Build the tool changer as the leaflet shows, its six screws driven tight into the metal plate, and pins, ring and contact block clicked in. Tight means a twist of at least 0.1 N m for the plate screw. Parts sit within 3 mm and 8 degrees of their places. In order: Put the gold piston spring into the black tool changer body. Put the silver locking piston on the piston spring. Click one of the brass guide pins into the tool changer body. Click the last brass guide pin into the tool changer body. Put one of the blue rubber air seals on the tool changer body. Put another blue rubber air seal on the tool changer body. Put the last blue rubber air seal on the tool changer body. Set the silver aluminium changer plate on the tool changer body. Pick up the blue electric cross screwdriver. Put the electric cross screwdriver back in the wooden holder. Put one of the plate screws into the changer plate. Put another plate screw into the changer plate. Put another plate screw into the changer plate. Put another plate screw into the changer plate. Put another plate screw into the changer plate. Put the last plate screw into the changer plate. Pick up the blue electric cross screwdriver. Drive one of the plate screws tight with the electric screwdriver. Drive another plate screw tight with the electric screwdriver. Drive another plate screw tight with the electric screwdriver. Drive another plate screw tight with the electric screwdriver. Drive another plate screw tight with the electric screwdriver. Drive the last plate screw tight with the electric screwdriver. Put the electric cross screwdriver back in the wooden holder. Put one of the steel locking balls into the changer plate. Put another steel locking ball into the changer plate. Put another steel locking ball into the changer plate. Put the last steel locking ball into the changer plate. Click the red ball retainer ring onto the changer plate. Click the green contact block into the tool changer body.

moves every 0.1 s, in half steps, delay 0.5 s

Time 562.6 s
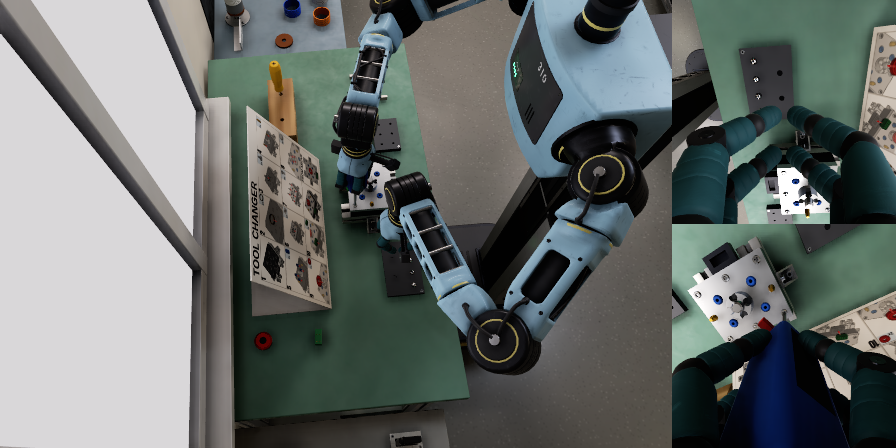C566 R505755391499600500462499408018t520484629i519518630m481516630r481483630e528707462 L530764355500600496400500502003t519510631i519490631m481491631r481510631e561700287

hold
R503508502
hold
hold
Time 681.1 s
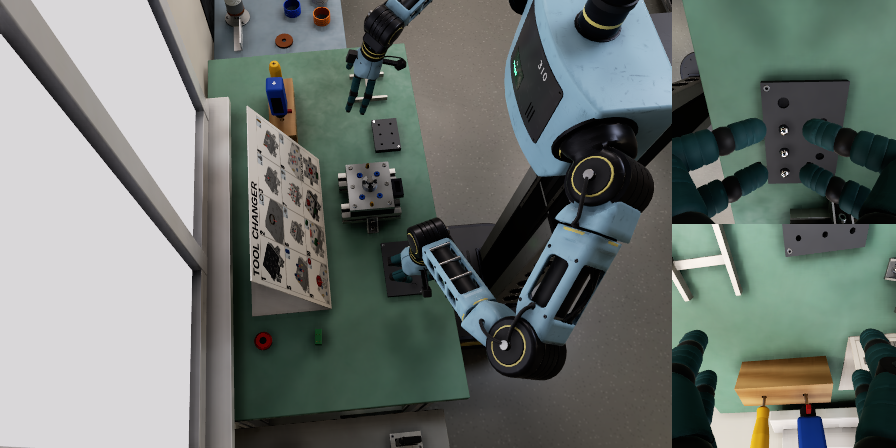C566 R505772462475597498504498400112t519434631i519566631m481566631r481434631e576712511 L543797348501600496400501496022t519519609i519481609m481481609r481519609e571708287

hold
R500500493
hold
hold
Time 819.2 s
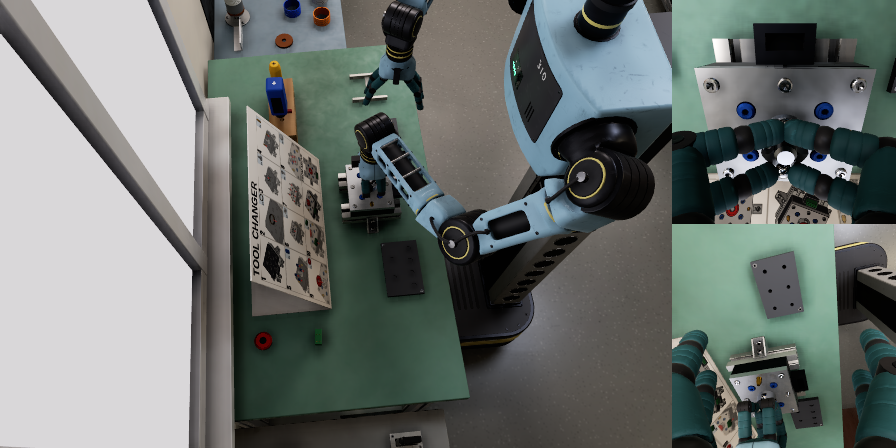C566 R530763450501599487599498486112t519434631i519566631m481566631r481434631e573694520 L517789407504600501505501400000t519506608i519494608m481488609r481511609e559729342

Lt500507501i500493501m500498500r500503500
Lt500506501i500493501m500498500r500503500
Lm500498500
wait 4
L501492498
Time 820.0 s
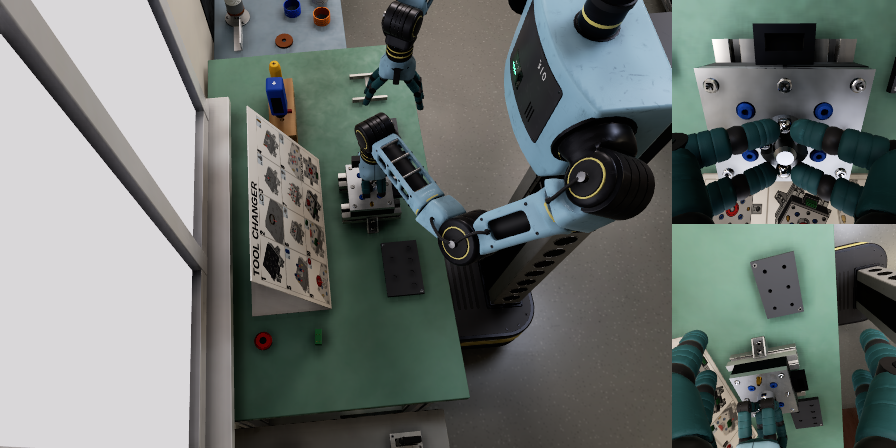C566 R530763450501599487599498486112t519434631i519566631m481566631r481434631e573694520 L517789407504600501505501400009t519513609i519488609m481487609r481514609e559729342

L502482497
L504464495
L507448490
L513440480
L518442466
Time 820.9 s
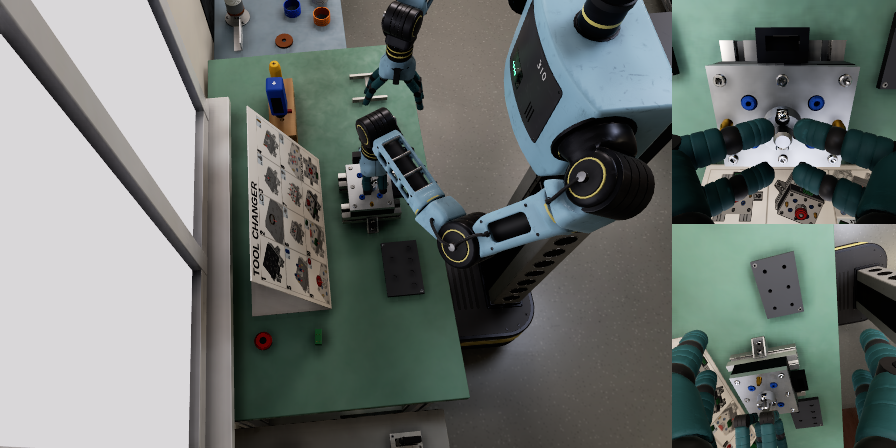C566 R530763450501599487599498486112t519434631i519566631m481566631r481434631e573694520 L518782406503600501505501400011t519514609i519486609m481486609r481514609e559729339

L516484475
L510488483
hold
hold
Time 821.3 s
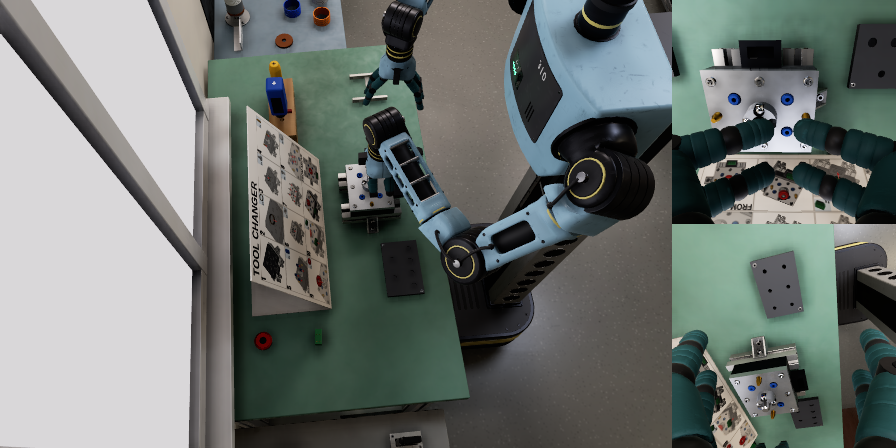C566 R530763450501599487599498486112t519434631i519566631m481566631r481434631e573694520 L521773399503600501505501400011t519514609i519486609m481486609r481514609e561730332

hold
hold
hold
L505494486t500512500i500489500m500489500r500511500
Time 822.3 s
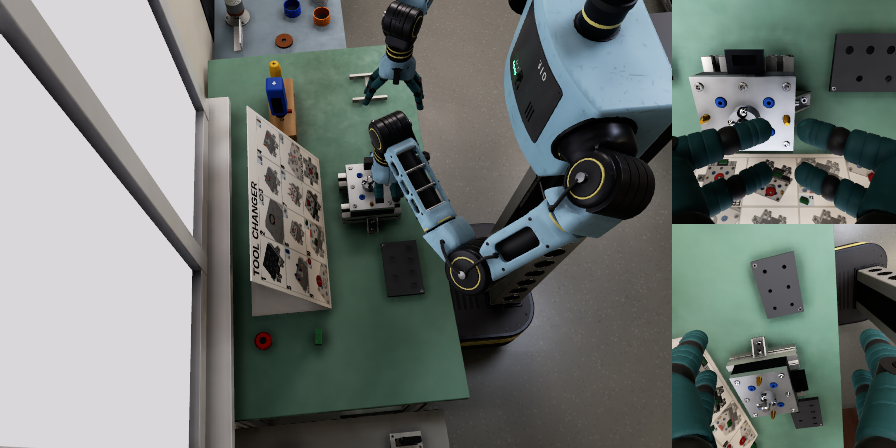C566 R530763450501599487599498486112t519434631i519566631m481566631r481434631e573694520 L524770394504600501505501400029t519524611i519478611m481478611r481522611e562730327

L531466366501506488500i500496500
L531468366501506488500
L532470364500504487500
L533474362500504487500
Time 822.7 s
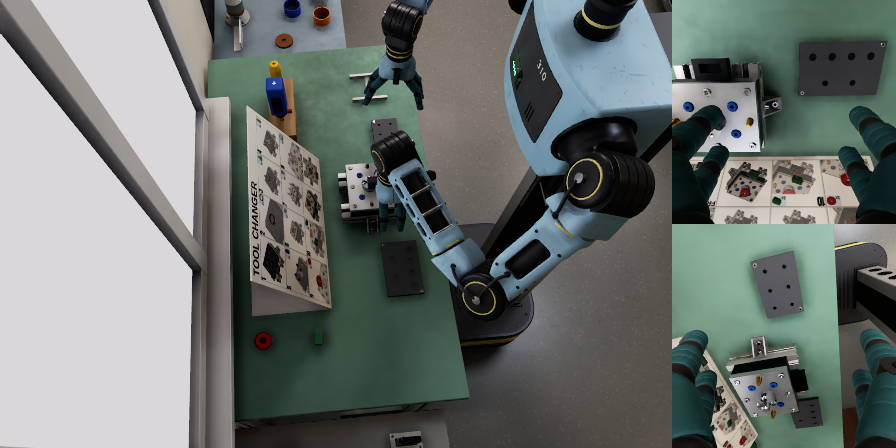C566 R529763450501599487599497486112t519434631i519566631m481566631r481434631e573694520 L527766376508600502503502400110t519564632i519438631m481438632r481562632e568728312

L537478360500504487500
L538484359501506488500
L541488358501506488500
L544496361501506488500
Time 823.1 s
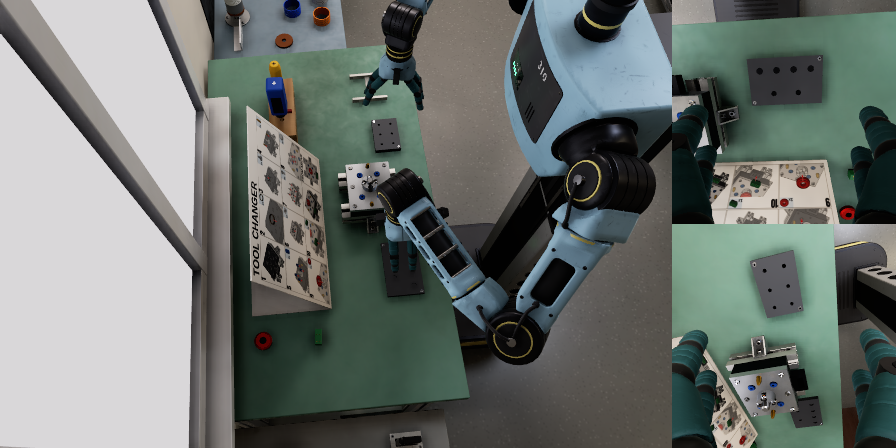C566 R529763450501599487599497486112t519434631i519566631m481566631r481434631e573694520 L532760353515599503500503400112t519566631i519434631m481434631r481566631e576718293

L549502364501504488500
L556506365501504488500
L557506363500506487500
L555502364501506488500
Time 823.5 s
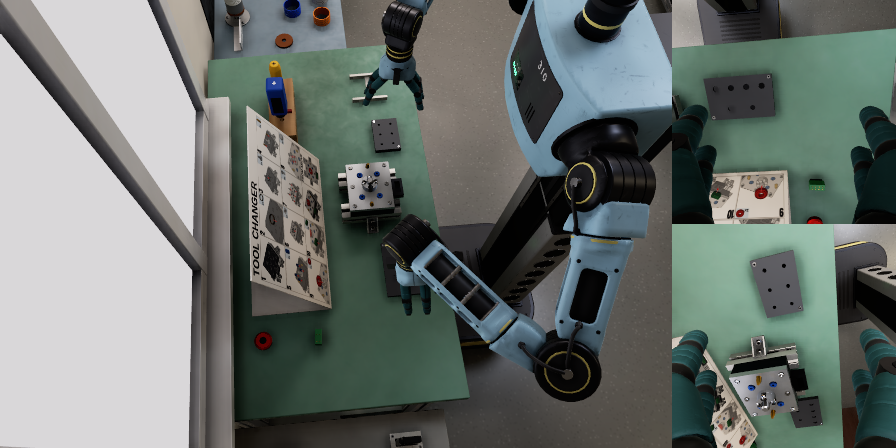C566 R530763450501599487599497486112t519434631i519566631m481566631r481434631e573694520 L539757328521598504497504400112t519566631i519434631m481434631r481566631e589702278

L551500366500506490500e509394504
L547500373500504490500
L545502384500504490500
L537500403
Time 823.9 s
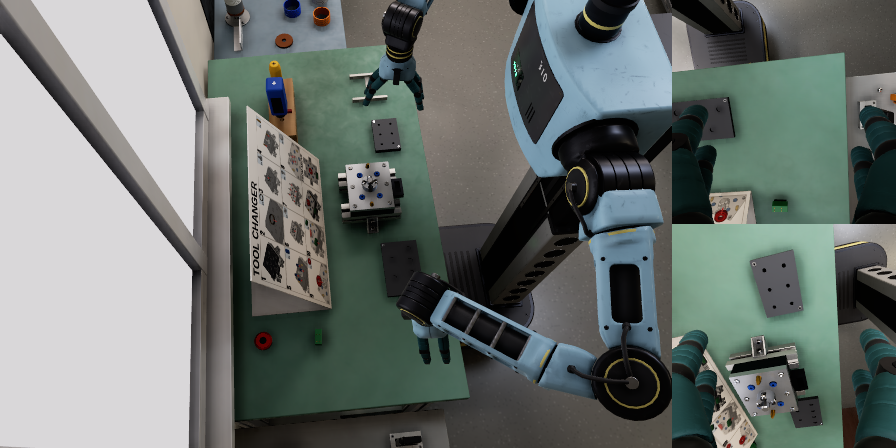C566 R530763450501599487599497486112t519434631i519566631m481566631r481434631e573694520 L548758304528596504494506400112t519566631i519434631m481434631r481566631e597677270

L530498423499502494500
L522498447499502494500
L515500466
hold
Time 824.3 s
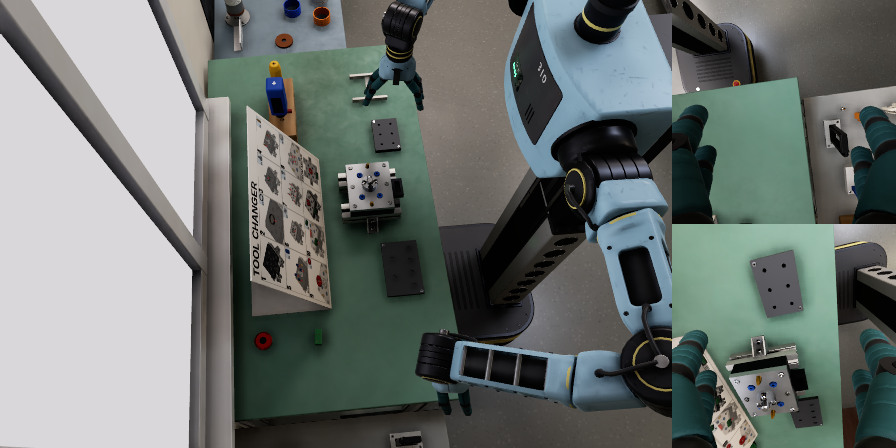C566 R530763450501599487599497486112t519434631i519566631m481566631r481434631e573694520 L556759282534594504492507401112t519566631i519434631m481434631r481566631e598661271

hold
hold
hold
hold
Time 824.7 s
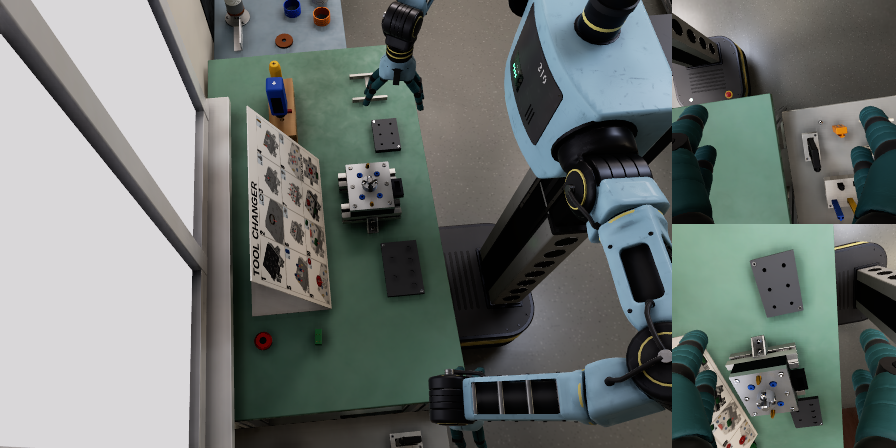C566 R530763450501599487599497486112t519434631i519566631m481566631r481434631e573694520 L560759270537593504491508401112t519566631i519434631m481434631r481566631e599659272

hold
hold
L503498502
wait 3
L501508498499498502500t500488500i500512500m500512500r500488500
L502520494499496504500
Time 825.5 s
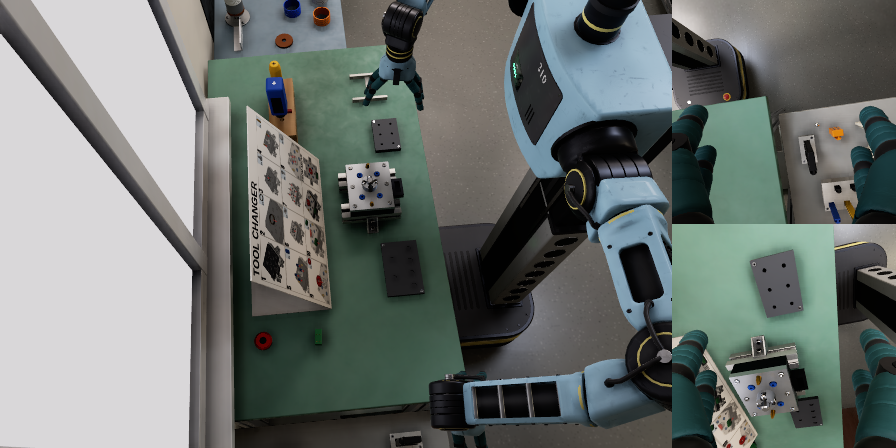C566 R530763450501599487599497486112t519434631i519566631m481566631r481434631e573694520 L560759270538593504491508401112t519566631i519434631m481434631r481566631e599659272

L501540488497490510500t500489500i500511500m500512500r500489500
L500556483495486516500t500490499i500510499m500511499r500490499
L500572477493482520500t500489498i500511500m500511499r500490500
L499580472493480522500t500489494i500511497m500511494r500490497
L498588469493480522500t500486485i500511489m500513487r500489489
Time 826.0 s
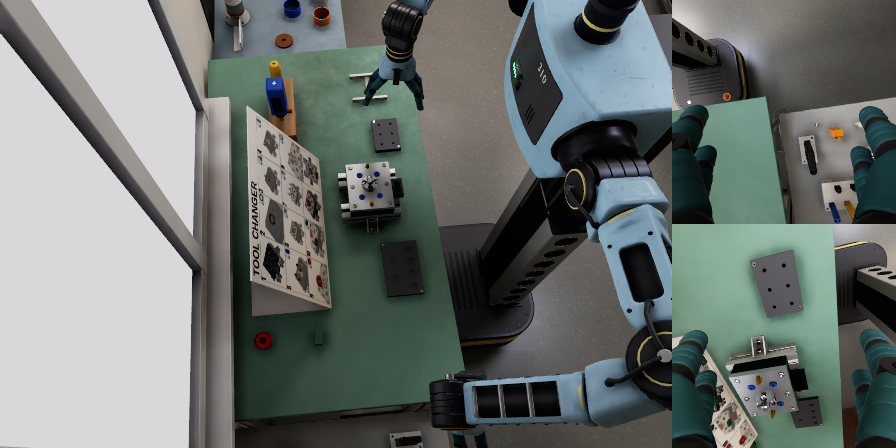C566 R530763450501599487599497486112t519434631i519566631m481566631r481434631e573694520 L560760270537593504491508401104t519560632i519439632m481439632r481561632e599660271

L501592468492478524500t500484483i500514484m500517482r500486485
L500594467492478524500t500487486i500515483m500514485r500485483
L498594469492478524500t500491491i500512487m500511489r500487487
L497596470492480524500t500497496i500509491m500508493r500490490
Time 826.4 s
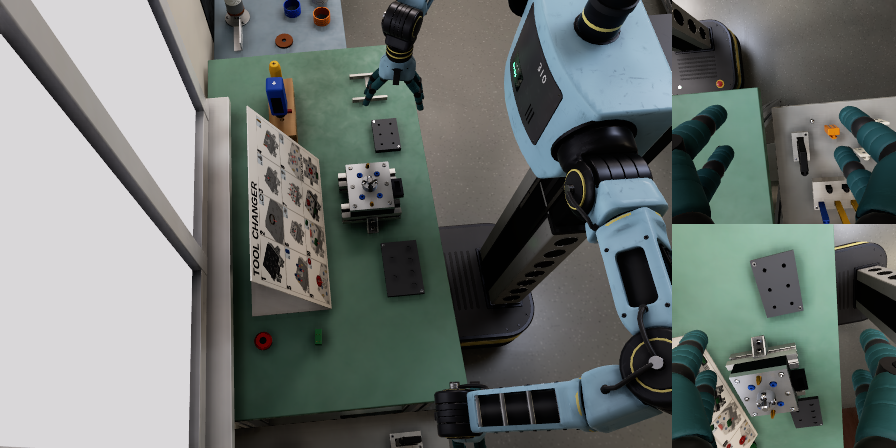C566 R530763450501599487599497486112t519434631i519566631m481566631r481434631e573694520 L559770266529596504499505400077t519546630i519452631m481453631r481548631e599665271

L498596473492482521500t500498497i500503496m500502497r500493494
L498592479494488515500t500497499i500503498m500502498r500498498
L496584485t500499500i500501500
L496570492t500497499i500504498m500504498r500497499
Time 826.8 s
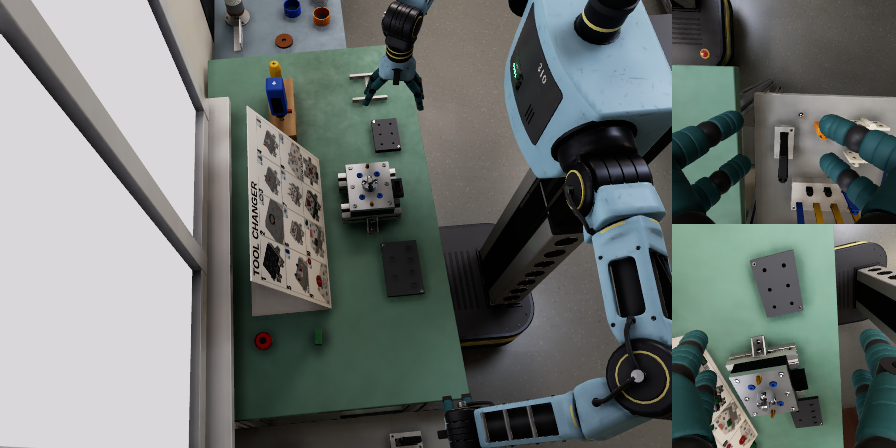C566 R530763450501599487599497486112t519434631i519566631m481566631r481434631e573694520 L558786261515599504512502401043t519528613i519469616m481471614r481532616e599676270

L496556495t500499500i500502499m500502500r500499500
L498538499t500498499i500502499m500502499r500498499
L501522498t500501500m500500501
L503510500t500501500
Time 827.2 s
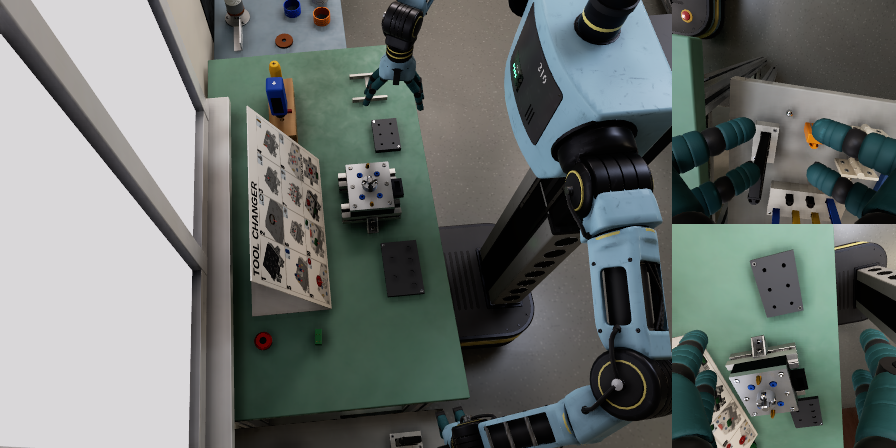C566 R530763449501599487599497486112t519434631i519566631m481566631r481434631e573694520 L557805256504600502522501402033t519524609i519475610m481475609r481525610e599691272

Lt500501500
hold
hold
L500502500t500495500i500505500m500505499r500495500
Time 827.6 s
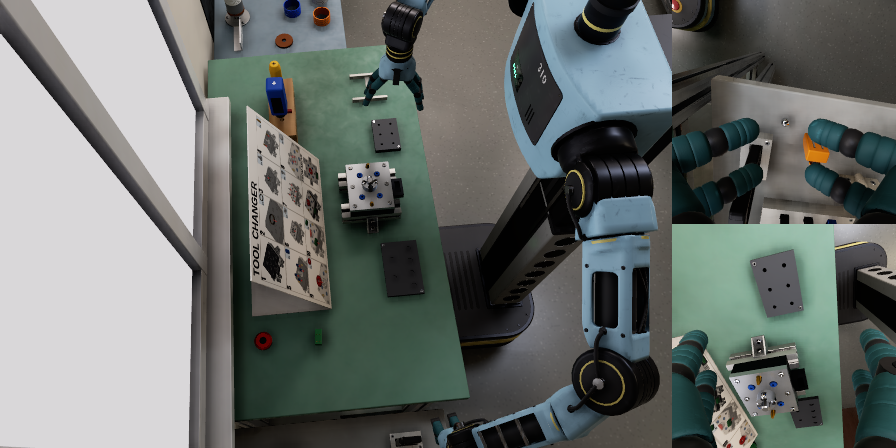C566 R529763450501599487599497486112t519434631i519566631m481566631r481434631e573694520 L557813255504600502522501402030t519523609i519477609m481477609r481523609e598699275

L500504500
L500514500t500495500i500505500m500505499
L500522500t500499500i500501500m500501500r500499500
L500528500500498500500t500498499i500504498m500504498r500497498
L500530500t500499500i500502500m500501500r500499500
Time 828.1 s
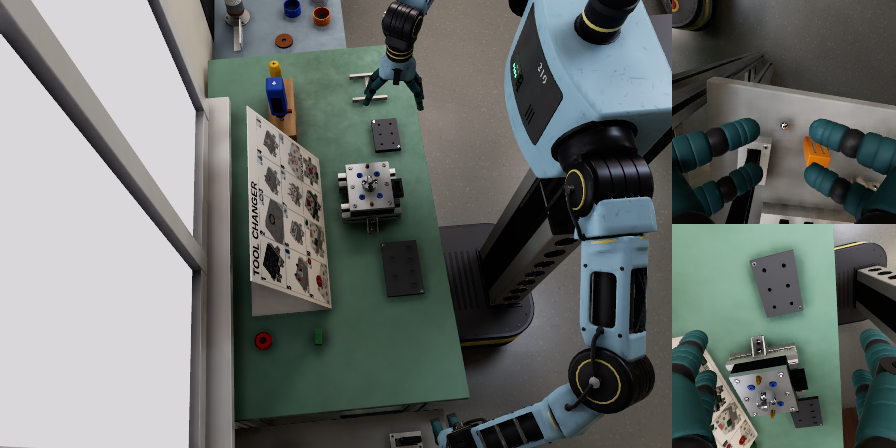C566 R530763450501599487599497486112t519434631i519566631m481566631r481434631e573694520 L557814255504600501522500402030t519523609i519477609m481477610r481523609e598700276

L500532500t500497499i500504498m500504498r500496498
L499532502t500501501i500499501m500499501r500501501
L502534501t500499500i500502500m500502500r500498500
L500534500500498500500i500499501m500499501r500501501
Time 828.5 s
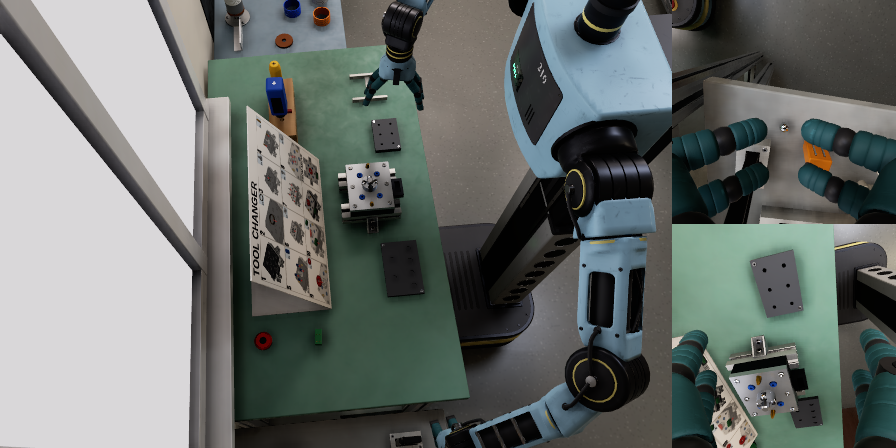C566 R530763450501599487599497486112t519434631i519566631m481566631r481434631e573694520 L556817254504600501522501402021t519518609i519482609m481482609r481518609e597704278

L498534499t500499500r500500501
L497532500e471536536
L497526500
L500520500
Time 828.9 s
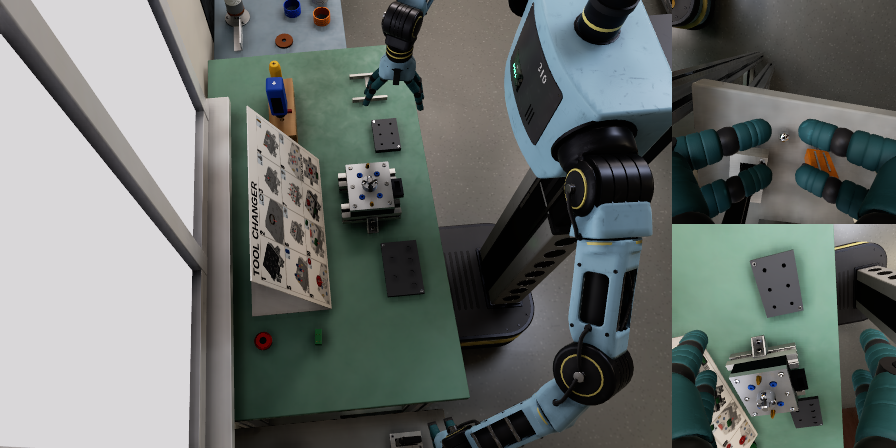C566 R530763450501599487599497486112t519434631i519566631m481566631r481434631e573694520 L556822254504600502522501403017t519517609i519484608m481484608r481516608e594710281

L503514500
L500508500
hold
hold
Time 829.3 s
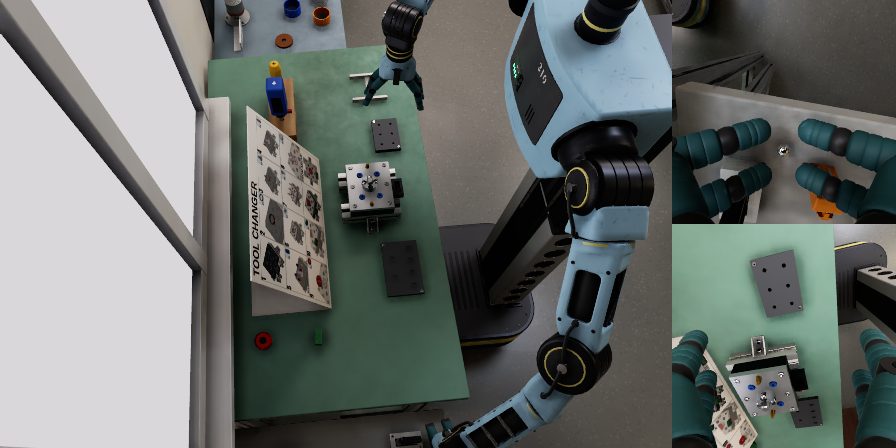C566 R530763450501599487599497486112t519434631i519566631m481566631r481434631e573694520 L556828254504600502523501403016t519516609i519484609m481483609r481516609e590717287

hold
hold
L503500500t500498500i500503499m500503499r500497499
L503502500t500500501i500500501m500500501r500499500
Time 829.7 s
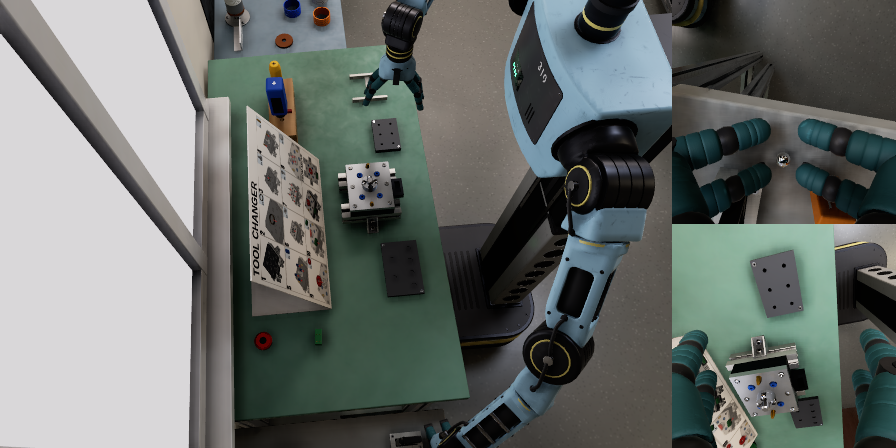C566 R530763450501599487599497486112t519434631i519566631m481566631r481434631e573694520 L555831254504600502523501403016t519516609i519484609m481483609r481516609e587719289

L503506500t500499499i500503499m500502499r500497499
L500508500t500499500i500500501m500500501r500500501
L502508501t500499500
L502508501
L500506503
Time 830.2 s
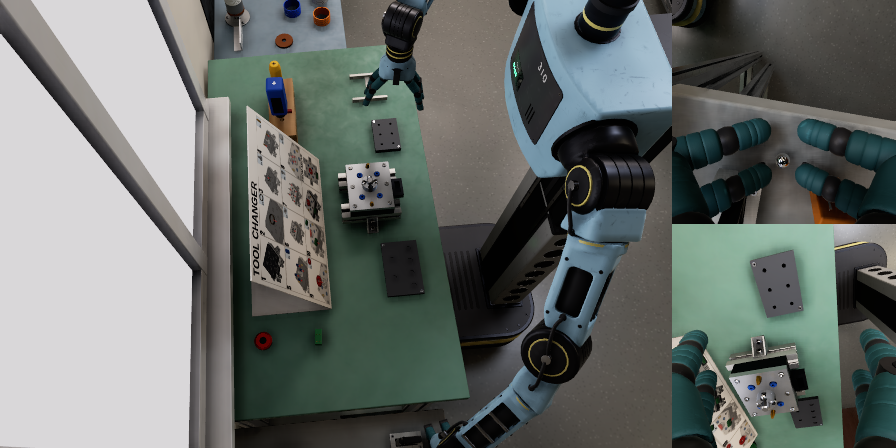C566 R530763450501599487599497486112t519434631i519566631m481566631r481434631e573694520 L556831254504600502523501403014t519515609i519485609m481485608r481515609e587719290

L500506503e485506514
Le488506513
L502502501
hold
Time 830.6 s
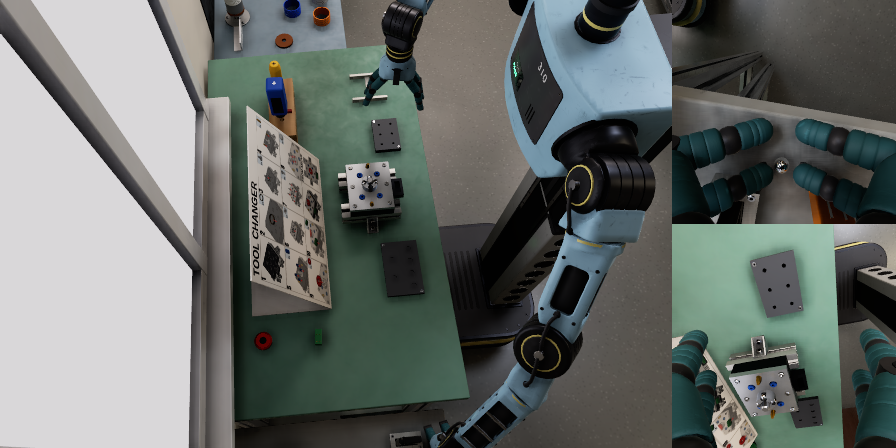C566 R529763450501599487599497486112t519434631i519566631m481566631r481434631e573694520 L556833254504600502523501403013t519515609i519485609m481485609r481515609e584721292

hold
hold
L502500501
hold
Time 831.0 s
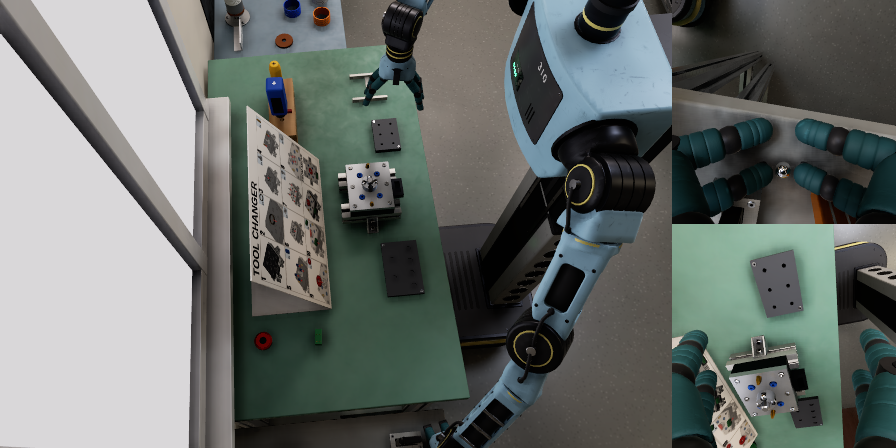C566 R530763450501599487599497486112t519434631i519566631m481566631r481434631e573694520 L555834254504600502523501403014t519515609i519485609m481484609r481515610e582723295

L502500501e492502507
Le492502507
hold
L502500501
hold
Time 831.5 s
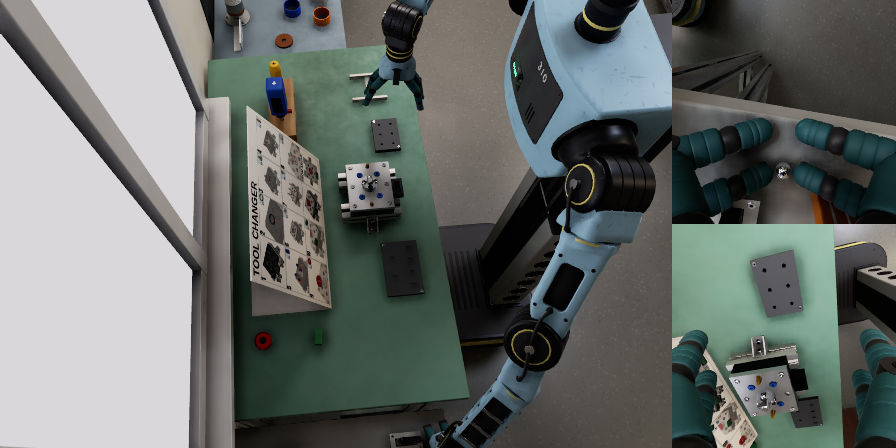C566 R530763450501599487599497486112t519434631i519566631m481566631r481434631e573694520 L555834254504600502523501403014t519515609i519485609m481484609r481515610e581723295

hold
L502500501m500501500r500500499
hold
hold
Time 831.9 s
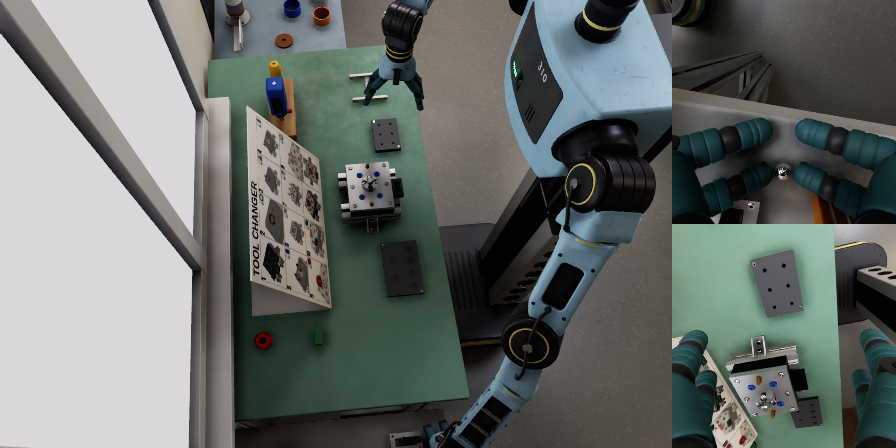C566 R530763450501599487599497486112t519434631i519566631m481566631r481434631e573694520 L555834254504600502523501403014t519515609i519485609m481484609r481515609e580723296

hold
Lt500495500i500505500m500505500r500496501
hold
Lt500495500i500505500m500505500r500496501
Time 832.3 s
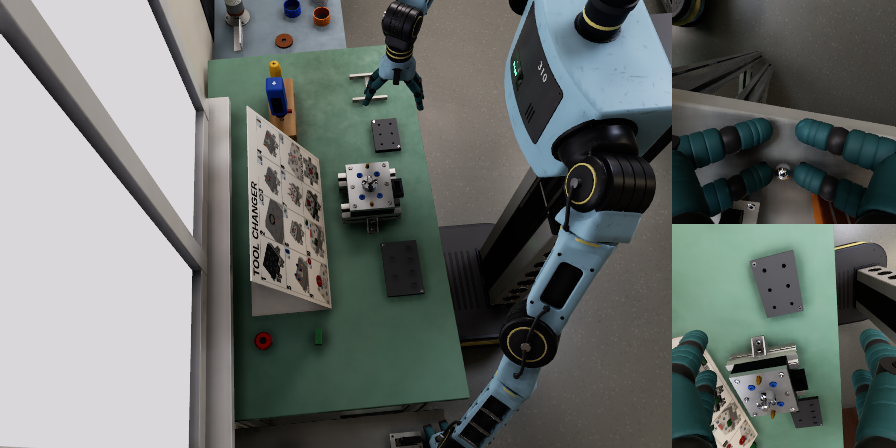C566 R530763450501599487599497486112t519434631i519566631m481566631r481434631e573694520 L555834254504600502523501403013t519515609i519485609m481485609r481515609e579723297

Lt500495500i500505500m500499500r500501500
Lt500495500i500505500m500499500
Lt500495500i500505500
Lt500500499i500501499m500503499r500497499
Lt500500498i500502497m500505497r500494497
